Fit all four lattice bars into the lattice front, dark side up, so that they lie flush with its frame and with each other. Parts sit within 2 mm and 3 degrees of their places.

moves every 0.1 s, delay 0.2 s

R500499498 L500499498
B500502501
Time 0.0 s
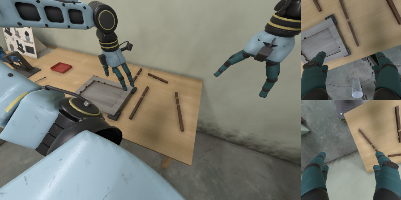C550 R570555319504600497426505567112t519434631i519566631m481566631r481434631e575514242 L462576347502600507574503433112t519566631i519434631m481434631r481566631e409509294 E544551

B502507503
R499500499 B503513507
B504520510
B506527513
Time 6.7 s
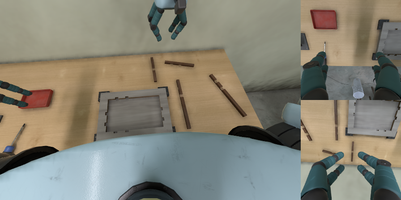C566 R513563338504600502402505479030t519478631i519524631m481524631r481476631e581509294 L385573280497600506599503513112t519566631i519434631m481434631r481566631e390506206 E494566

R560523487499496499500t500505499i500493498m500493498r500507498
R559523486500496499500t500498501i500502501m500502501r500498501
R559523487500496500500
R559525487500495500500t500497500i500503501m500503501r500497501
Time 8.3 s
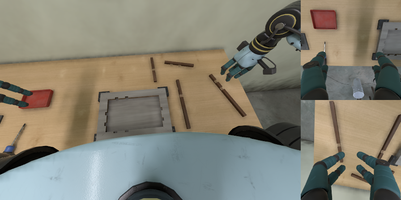C566 R584600324503600502408504461027t519478631i519522631m481522631r481478631e622549255 L384573280496600506599503513112t519566631i519434631m481434631r481566631e389506206 E494566

R525531493500497498500
R520528494
R517525495500498499500
R513522496
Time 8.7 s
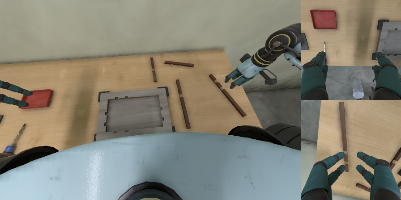C566 R595612321504600502410505457027t519478631i519522631m481522631r481478631e623554248 L384573280496600506599503513112t519566631i519434631m481434631r481566631e389506206 E494566

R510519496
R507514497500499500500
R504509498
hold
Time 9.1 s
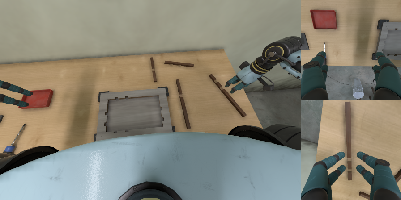C566 R599619320505600502410505456027t519478631i519522631m481522631r481478631e623554247 L384573280496600506599503513112t519566631i519434631m481434631r481566631e389506206 E494566

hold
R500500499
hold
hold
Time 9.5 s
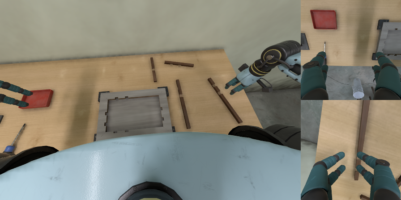C566 R600622320504600502411505455027t519478631i519522631m481522631r481478631e623554247 L384573280496600506599503513112t519566631i519434631m481434631r481566631e389506206 E494566

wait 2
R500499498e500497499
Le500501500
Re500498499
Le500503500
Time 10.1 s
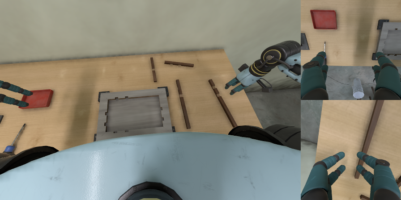C566 R600622320504600502411505455027t519478631i519522631m481522631r481478631e623554246 L384573280496600506599503513112t519566631i519434631m481434631r481566631e389506206 E494566

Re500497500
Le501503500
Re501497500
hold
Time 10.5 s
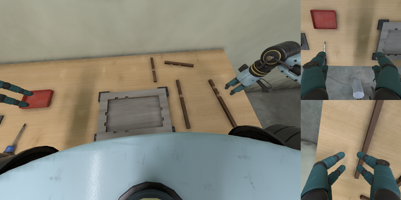C566 R600622320504600502411505455027t519478631i519522631m481522631r481478631e623554246 L384573280496600506599503513112t519566631i519434631m481434631r481566631e389506206 E494566

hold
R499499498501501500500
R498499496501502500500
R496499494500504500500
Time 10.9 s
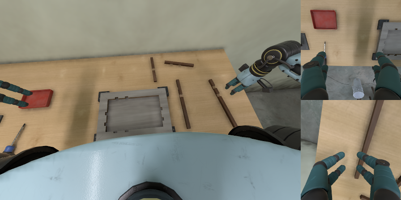C566 R600621320504600502411505455027t519478631i519522631m481522631r481478631e623553246 L384573280496600506599503513112t519566631i519434631m481434631r481566631e389506206 E494566

R493499491500506500500
R491499488500508500500
R489500485500509500500
R488500483500509500500
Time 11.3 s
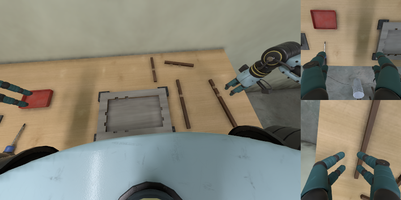C566 R598621318505600502409505460027t519478631i519522631m481522631r481478631e623554244 L384573280496600506599503513112t519566631i519434631m481434631r481566631e389506206 E494566

R487502482500508500500
R488506483500507500500
R489511485500506500500
R491515489
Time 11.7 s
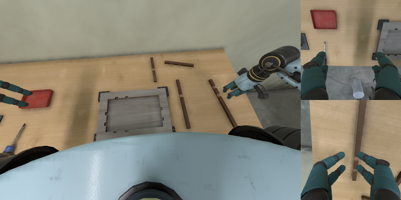C566 R595622312505600502405506469027t519478631i519522631m481522631r481478631e623555240 L384573280496600506599503513112t519566631i519434631m481434631r481566631e389506206 E494566

R494518493
R496519496500501501500e501494505
R498519498
R499517499
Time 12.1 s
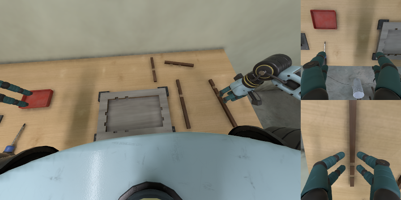C566 R592627309505600502404506474027t519478631i519522631m481522631r481478631e623555240 L384573280496600506599503513112t519566631i519434631m481434631r481566631e389506206 E494566

R500515500
R500511499
R500508500
hold
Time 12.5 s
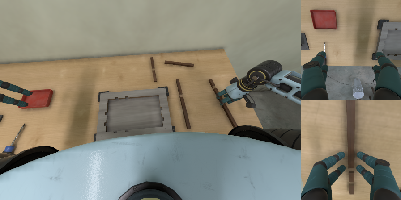C566 R592633309505600502404505474027t519478631i519522631m481522631r481478631e623553242 L384573280496600506599503513112t519566631i519434631m481434631r481566631e389506206 E494566

hold
hold
hold
R500501499
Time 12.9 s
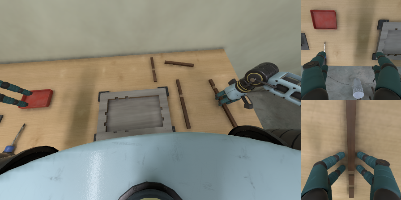C566 R592634309505600502404505474027t519478631i519522631m481522631r481478631e623553243 L384573280496600506599503513112t519566631i519434631m481434631r481566631e389506206 E494566

hold
R500501499
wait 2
Rt500506500i500495500m500495500r500505500
hold
Rt500506500i500495500m500495500r500505500
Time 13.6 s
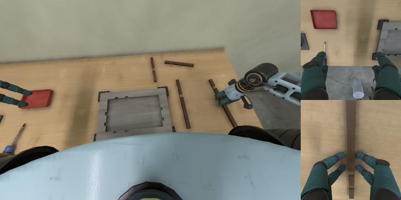C566 R592635309505600502404505474027t519478631i519522631m481522631r481478631e623553243 L384573280496600506599503513112t519566631i519434631m481434631r481566631e389506206 E494566

Rt500506500i500495500m500495500r500505500
Rt500506500i500495500m500495500r500505500
Rt500501500i500498500m500498500r500505500
Rt500502499i500498499m500498499r500501499
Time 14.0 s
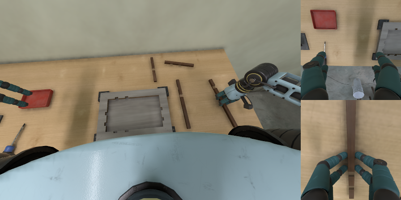C566 R592635309505600502404505474014t519486632i519516631m481516631r481485631e623553243 L384573280496600506599503513112t519566631i519434631m481434631r481566631e389506206 E494566

Rt500508497i500489496m500490496r500509496
Rt500513494i500481492m500481492r500517492
Rt500516492i500476488m500477488r500522489
Rm500478489
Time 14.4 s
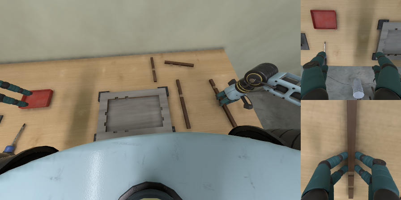C566 R592635309505600502404505474011t519487631i519515631m481515631r481487631e623553243 L384573280496600506599503513112t519566631i519434631m481434631r481566631e389506206 E494566

Rt500515493
Ri500477489r500521490
R500499499
R500497499
R500495500
R500492500
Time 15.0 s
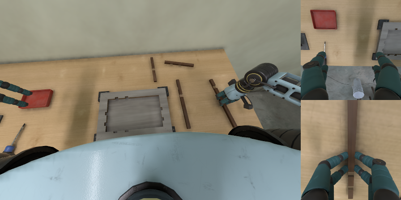C566 R592635309505600502404505474010t519488631i519514631m481514631r481487630e623553243 L384573280496600506599503513112t519566631i519434631m481434631r481566631e389506206 E494566

R500488500
R499485501500499500500
R496481502500497500500
R493479504500496500500
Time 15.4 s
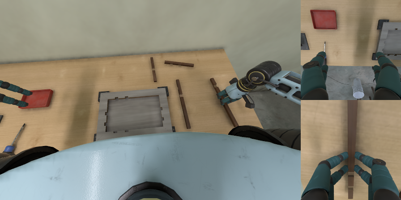C566 R592632309505600502404505474010t519488631i519514631m481514631r481487630e623553242 L384573280496600506599503513112t519566631i519434631m481434631r481566631e389506206 E494566

R489477506500494500500
R486477509500493500500
R480477512500491500500
R473477512500490500500
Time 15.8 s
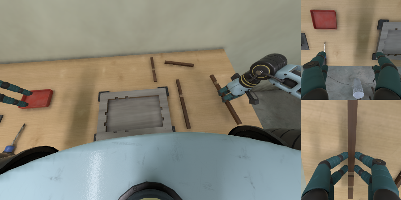C566 R588624312505600502405505468010t519488631i519514631m481514631r481487630e623553243 L384573280496600506599503513112t519566631i519434631m481434631r481566631e389506206 E494566

R465478512500488500500
R458481509500487500500
R452485507500485500500
R449489505500484500500
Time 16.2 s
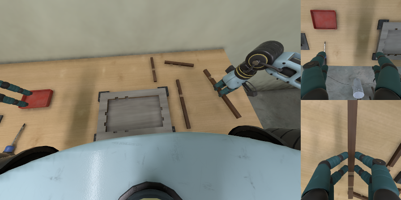C566 R578617316505600503410505456010t519488631i519514631m481514631r481487630e623550253 L384573280496600506599503513112t519566631i519434631m481434631r481566631e389506206 E494566

R447492502500484500500
R445494498500483501500
R442496493500482501500
R440497490500481501500
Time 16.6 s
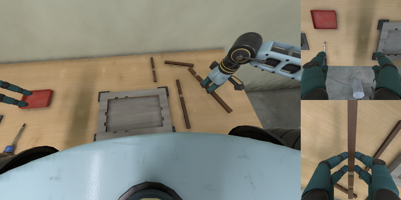C566 R560614317505600503420506440010t519488631i519514631m481514631r481487630e619547267 L384573280496600506599503513112t519566631i519434631m481434631r481566631e389506206 E494566

R438498486500481501500e471488549
R437499483500481501500
R438499481500481501500
R440499480500480501500t500514494
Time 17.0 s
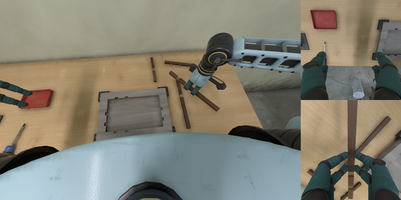C566 R539613313504600504435506424010t519488631i519514631m481514631r481487630e610543284 L384573280496600506599503513112t519566631i519434631m481434631r481566631e389506206 E494566

R442500478500480501500e453494541
R443501477500480501500
R445501475500481501500
R448502474500481501500
